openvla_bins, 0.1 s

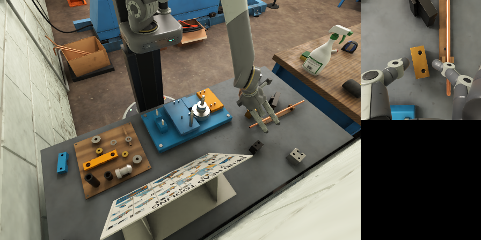R 355 -58 886, 43 34 84, 43 74 -52, 47, tips 0 -36 176, 30 123 159, 0 34 178, -30 125 156. Base. Camera 729, 2 -59 -81

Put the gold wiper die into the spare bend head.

128 130 130 128 128 128 80 128 128 128 128 128 128 128 128 128 128 128 128 128 128 128
